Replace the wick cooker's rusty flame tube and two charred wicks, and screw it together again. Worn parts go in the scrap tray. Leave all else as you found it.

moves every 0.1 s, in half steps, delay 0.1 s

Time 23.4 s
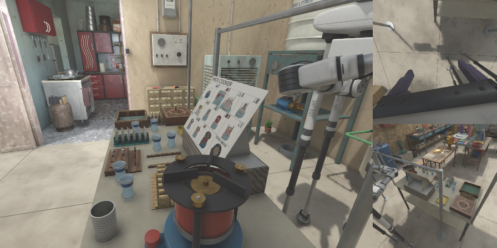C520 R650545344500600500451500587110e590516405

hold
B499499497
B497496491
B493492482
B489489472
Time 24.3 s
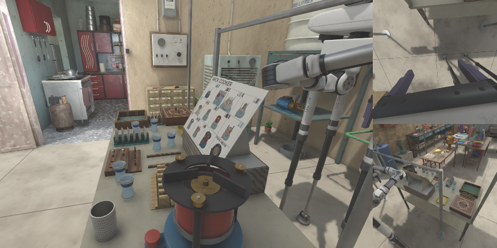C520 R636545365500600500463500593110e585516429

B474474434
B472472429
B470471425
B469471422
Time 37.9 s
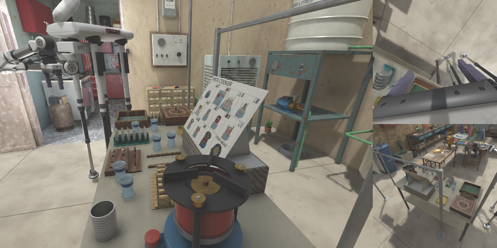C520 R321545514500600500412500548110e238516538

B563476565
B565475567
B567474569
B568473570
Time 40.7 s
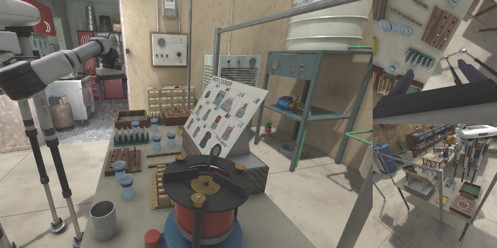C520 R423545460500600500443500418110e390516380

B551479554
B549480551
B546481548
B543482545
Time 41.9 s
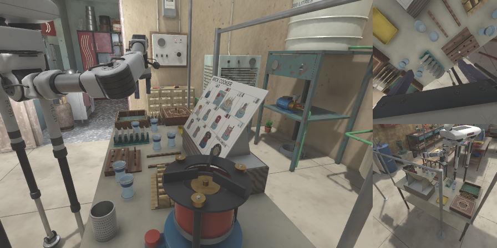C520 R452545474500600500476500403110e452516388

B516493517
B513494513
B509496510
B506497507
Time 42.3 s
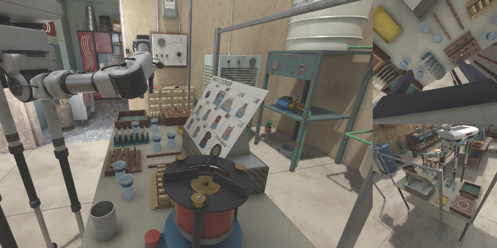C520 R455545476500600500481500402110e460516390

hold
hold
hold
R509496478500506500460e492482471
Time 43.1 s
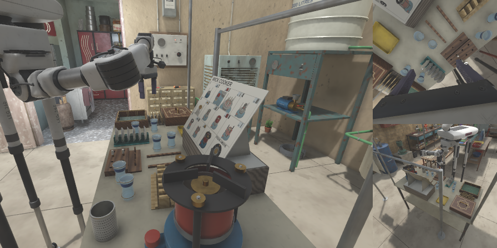C520 R460544465500600500463500407094e457508380

R530488412500590500460
R530490414501596502469
R531492416500598500500
R529494417500598500500
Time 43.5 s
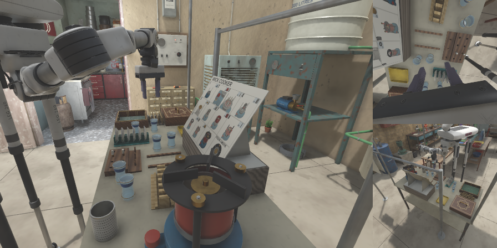C520 R466542446500600500413500450042e445498361

R527492418500598500500e449488446
R529490417500598500500e450492450
R529490417498598501500
R529490415498598501500
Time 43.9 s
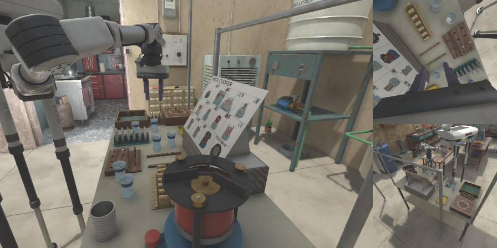C520 R472540428500600500402500520042e433495349

R529490415500596500500
R529490417500596500500
R529490417500598500500e459494475
R529490417498598501500e468506476
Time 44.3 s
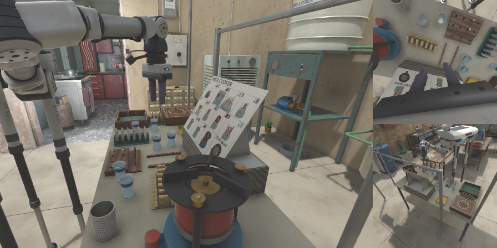C520 R479537408500600500447499585042e419489341

R531492416498598501500e467498480
R529492417497598499500
R527492416499598498500e469494486
R527492418500598500500e479510484
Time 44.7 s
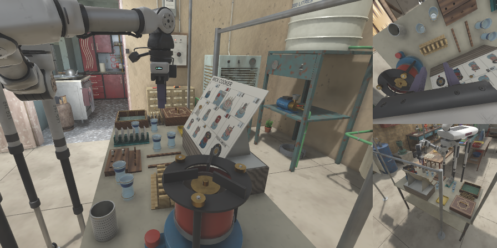C520 R484536392500600500508500600042e413488338

R531494416500598500500e482500492
R531494416498598501500e480484499
R529490417498598501500e485484501
R529490417497598499500e493494498
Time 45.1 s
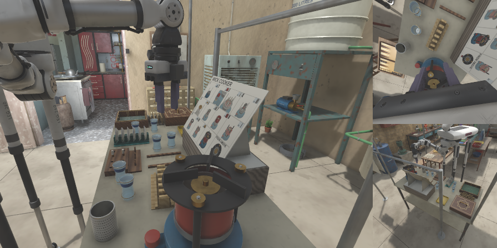C520 R490534374499600500572500569042e409488336

R530494414499596498500
R530496414500596500500e502506499
R530496414500598500500e511512500
R530500419500598500500e513510502
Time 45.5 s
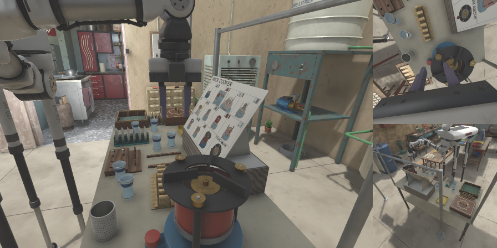C520 R496533356500600501600500504042e408487336

R527504418498598501500e513500506
R528512419498598501500e516500509
R529520423497596499500e522506509
R529536423497594499500
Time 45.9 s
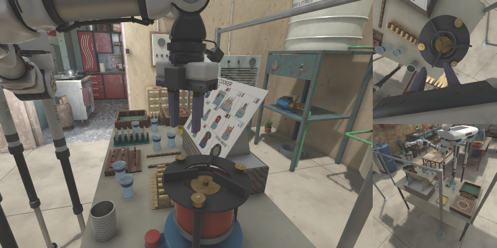C520 R501534338500600501577501437042e412488337

R528550426500588500500
R524564436500568500500
R519574453499546498500
R511566472497524499500
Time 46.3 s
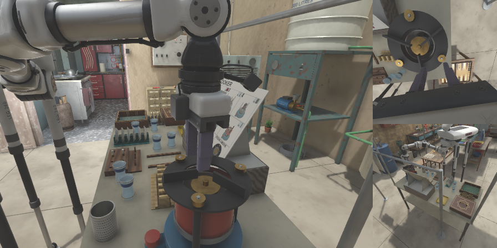C520 R507546324500600501531501405042e418494338

R503550490
R500526500500502500500
hold
hold
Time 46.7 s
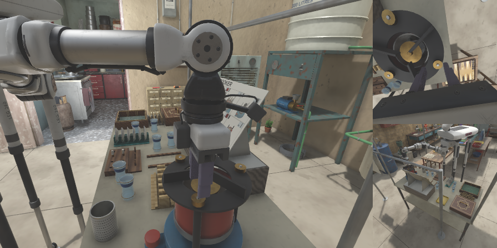C520 R507555321500600500523500403042e419499337

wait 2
R497500492
R496500484500504500500
hold
R499500496
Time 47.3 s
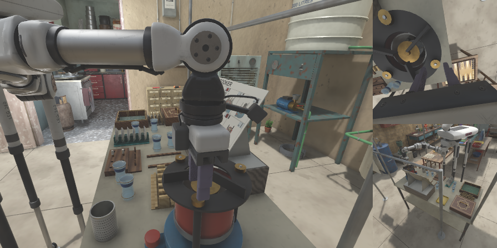C520 R507554319500600500522500402042e418499336

hold
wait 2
R500510500
R501522502
R501536502
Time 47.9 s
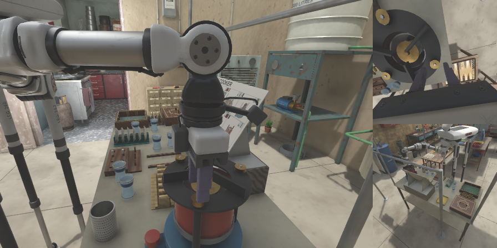C520 R507556319500600500522500402042e418499336

R501544502
R500530500
R500510500
R500500500
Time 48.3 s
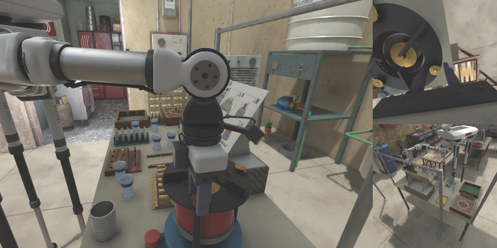C520 R507563320500600500522500402042e418502335

hold
R500500500500500500460
R500500500500500500460
R500500500499500498460
hold
R500500500500500500467
hold
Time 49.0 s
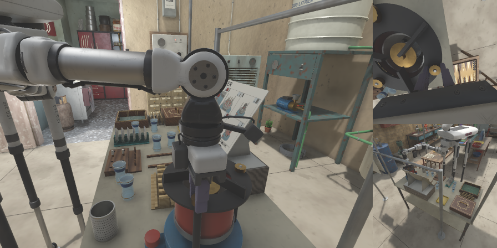C520 R507563320501600500522499402026e418502335

R500500500501492502500
R500500500500450500500
R498500501500406500500
R498500501500386500500
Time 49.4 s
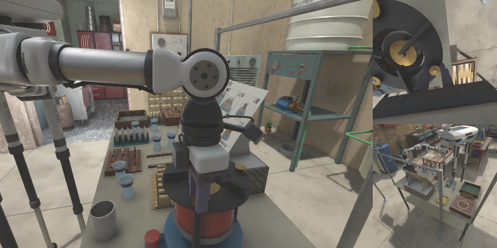C520 R507563319500600500544500410026e418503335

R498500501500382500500
R499500503500380500500
R499500503500380500500
R498500501500380500500
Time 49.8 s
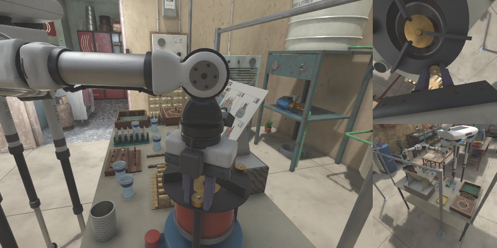C520 R507563319501600500597500476026e418505334

R498498501498380501500
R498498501498380501500
R496498501500380500500
R496498501500380500500
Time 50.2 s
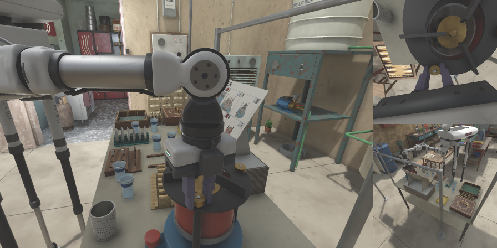C520 R507562319501600500586500550026e418507334

R496498501500380500500
R496498501498382501500
R496498501498382501500
R496498501499380503500
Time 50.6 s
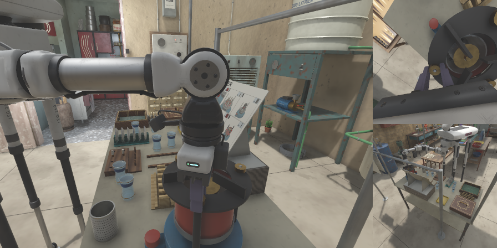C520 R507562319501600500517500599026e417508334

R496498501499380503500
R497500499498380501500
R497500499500380500500
R497500499498380501500
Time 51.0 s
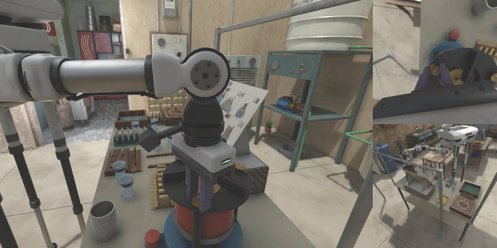C520 R507562320500600500435500576026e418510333

R497498499498382501500
R497498499500382500500
R497498499500380500500
R497498499500380500500
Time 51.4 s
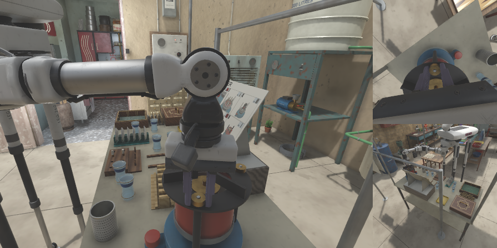C520 R507562320500600500400500499026e418511333

R497498499500380500500
R500498500500380500500
R500498500500390500515
R500498500500430500508
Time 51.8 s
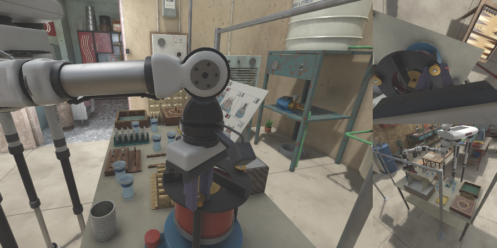C520 R507562320500600500446500416026e418512333

hold
R500498500500496500500
hold
hold
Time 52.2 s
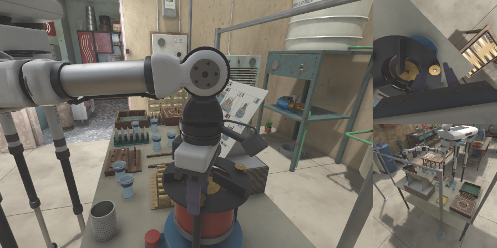C520 R507562320500600500465500407041e418512333

R500500500500508500500
R500500500500550500500
R500500500500594500500
R500502500500618500500
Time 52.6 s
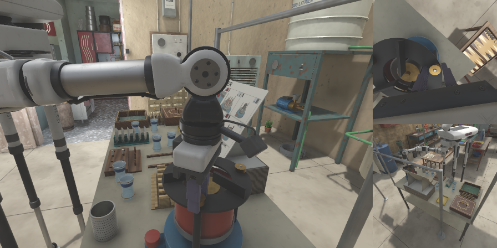C520 R507562320500600500451500413034e418512333

R500502500500622500500
R500500500500622500500
R500498500500622500500
R500498500500622500500
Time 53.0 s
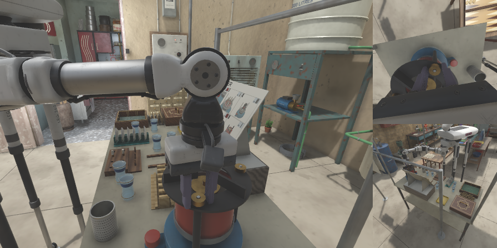C520 R507562320500600500402500481034e418511333

R500500500500622500500
R500500500500622500500
R500500500500622500500
R500500500500622500500
